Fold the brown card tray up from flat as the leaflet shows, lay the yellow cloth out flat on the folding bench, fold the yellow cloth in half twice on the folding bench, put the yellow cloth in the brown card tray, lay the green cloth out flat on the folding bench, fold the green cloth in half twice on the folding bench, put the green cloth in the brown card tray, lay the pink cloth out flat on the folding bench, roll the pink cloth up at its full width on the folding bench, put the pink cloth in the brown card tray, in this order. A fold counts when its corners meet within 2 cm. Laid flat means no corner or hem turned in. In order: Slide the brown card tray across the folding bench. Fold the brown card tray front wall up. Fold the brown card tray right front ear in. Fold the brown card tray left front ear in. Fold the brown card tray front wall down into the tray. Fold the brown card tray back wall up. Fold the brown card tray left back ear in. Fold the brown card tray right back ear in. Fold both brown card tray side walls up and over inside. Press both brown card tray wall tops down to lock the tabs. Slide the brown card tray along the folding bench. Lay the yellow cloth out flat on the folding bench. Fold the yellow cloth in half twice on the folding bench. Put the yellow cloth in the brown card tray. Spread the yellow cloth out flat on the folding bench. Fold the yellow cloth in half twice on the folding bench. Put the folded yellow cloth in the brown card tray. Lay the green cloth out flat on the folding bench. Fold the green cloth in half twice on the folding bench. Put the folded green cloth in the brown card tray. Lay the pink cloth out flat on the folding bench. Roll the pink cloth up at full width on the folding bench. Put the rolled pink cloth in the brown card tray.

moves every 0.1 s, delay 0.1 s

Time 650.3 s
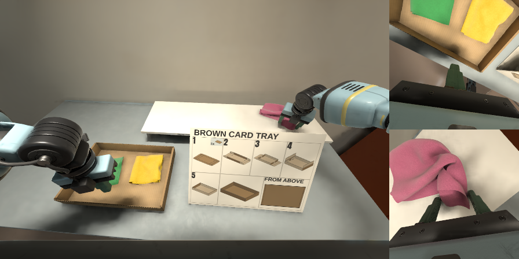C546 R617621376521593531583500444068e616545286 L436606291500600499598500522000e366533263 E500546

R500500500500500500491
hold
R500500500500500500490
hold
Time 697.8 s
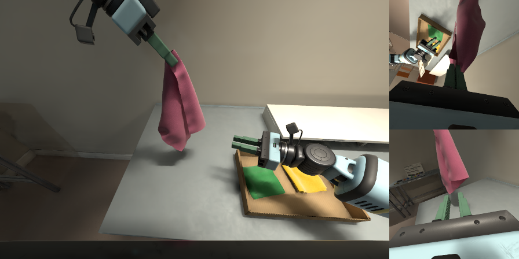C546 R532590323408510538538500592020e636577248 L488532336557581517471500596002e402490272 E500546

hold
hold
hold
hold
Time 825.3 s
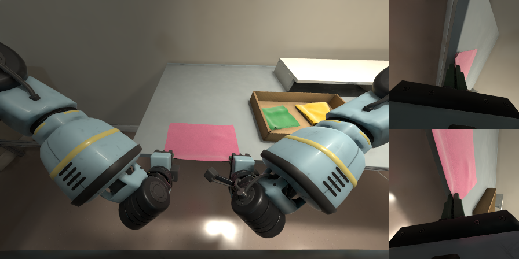C549 R532607309505560580504420560002e587533295 L480606312506560580504420560002e423526296 E500549

R500498495494500501500 L498498495494500501500
R501498496494500500500 L499496496494499500500
R501497500490501500500 L499496500490499501500e490484494
R501495504486501500500e516481490 L499495504486500502500e487480491
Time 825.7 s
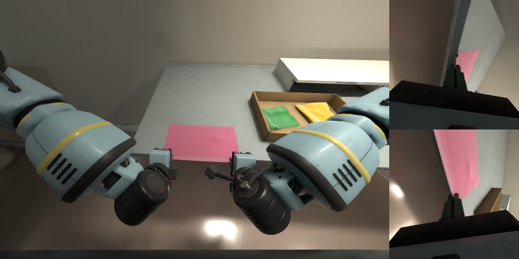C549 R532606307504568573504427568002e590530294 L479605310505568573504427568002e420523295 E500549

R502494505484500501500e517479489 L499493505484500501500e485480489
R501494505483500501500 L499493505484500501500
R501496505483500501500 L499496505483500502500
R502498505482500501500 L499498505482499502500
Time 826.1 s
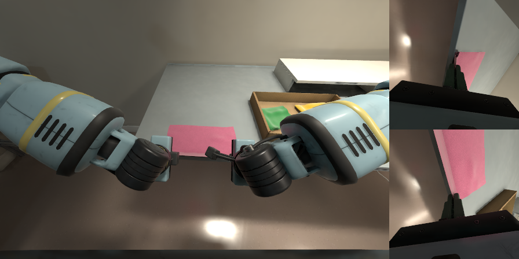C549 R532604310503584555505445584002e597523289 L479603312504584555506445583002e414515291 E500549

R502498505482501501500 L499498506482499501500
R501498506482501501500 L499498505481500501500
R501498505481500501500 L500497505481500501500
R502497505481500501500 L500498506482500502500
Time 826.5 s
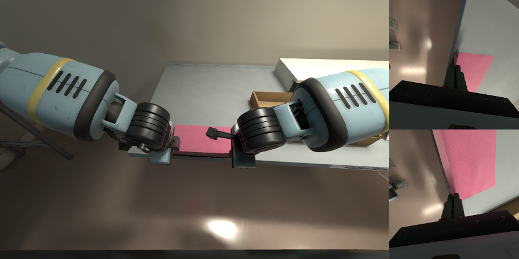C549 R532603312502595530506470595002e602520287 L479602314502596530506470595002e411513289 E500549

R502499504483500501500 L500499506483500502500e504506503
R501500504484500500500e496504503 L499501505483500501500e505509505
R501501504484500500500e493504505 L499501505484500501500
R501501505484500500500e493507506 L498501505484500502500
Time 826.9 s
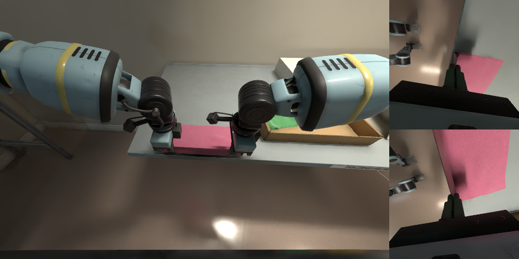C549 R532601314500600505506495600002e602522287 L480601316501600504506496600002e412516290 E500549

R502502504484500501500e492512507 L499502504484500502500
R502501505484500501500e492513507 L500501504484500501500
R502501504484500500500e489512508 L499501504484500501500
R501500504484500500500 L499500505484500502500
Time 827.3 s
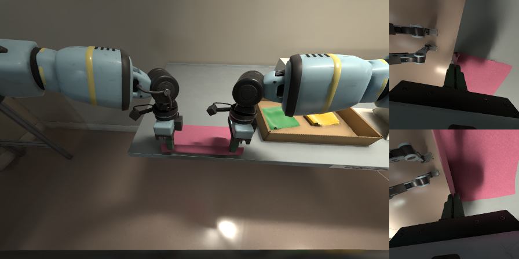C549 R532602316498598480506520598002e599526289 L480602318500598480506520598002e415522294 E500549

R501501504484500501500 L498501504485500502500
R502503503485500501500 L499503503486500501500
R501504504486500500500 L499504503486500501500
R501504504487499500500 L499504504487501502500
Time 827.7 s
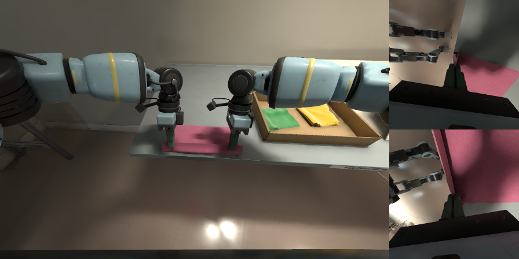C549 R532603317496591458506542591002e593532293 L480603320499591458506542591002e422530297 E500549

R502504504487499500500 L499504505487501502500
R502504504487500500500 L499503504487500502500
R501503504486500500500 L499503504486500502500
R501503504487500500500 L498503504487500502500
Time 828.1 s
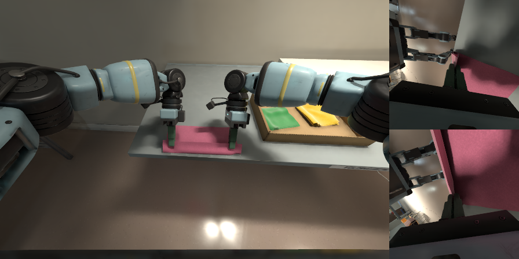C549 R533604319495580441505559580002e586539296 L480604322497580441505560580002e431538299 E500549

R501502502492499500500 L499502502492500501500
hold
R501500500500500499500
Re499496501
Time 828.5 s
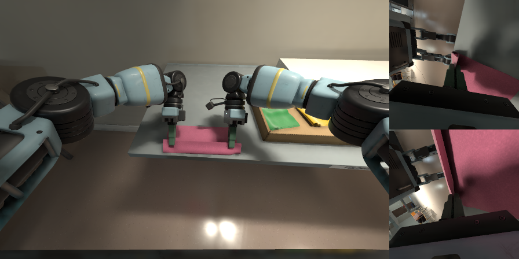C549 R532604320495574433504567574002e581544297 L480605323497574433505567574002e438544299 E500549

hold
hold
hold
hold
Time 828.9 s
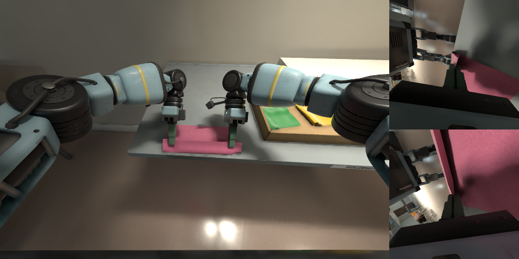C549 R533603320495574433505567574002e580542297 L480603322497574433505567574002e438543299 E500549

R501501500500500499514 L499500500501501501514
R500501501501500499513 L500500501502501501513
R500500502507499499500 L501500502507500500500
R500499503514499499510 L500500503513500499510e482480499
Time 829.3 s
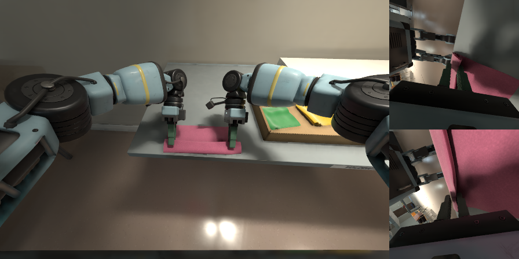C549 R533604320496575434505566575015e580542297 L480603323496576435505565575015e438543299 E500549

R500498504517500499500 L500499504516500499500
R500498504518500499517 L500498504518500499512
R501499504518500499500 L500498505518500499500
R501498505517500499506 L500496505517500498506
